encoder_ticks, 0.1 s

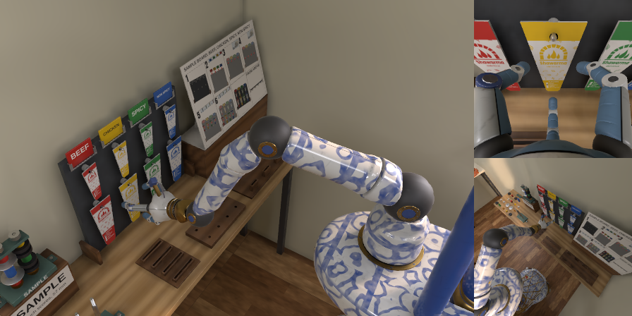R joints -18 63 2 91 29 -46 105, 756 154 123, 93 -4 -37, -22 -86 -46, 83, tips 0 -50 147, 43 25 147, -43 25 147. Torso joints 592. Base. Camera 38 791 1088, 39 -65 -65, -86 -51 0
1843,2769,2072,3082,2383,1527,3239,83,0,-50,147,43,25,147,-43,25,147,592,0,0,2048

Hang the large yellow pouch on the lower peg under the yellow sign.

1828,2754,2066,3130,2382,1498,3260,84,0,-50,147,44,25,147,-43,25,147,594,0,0,2048
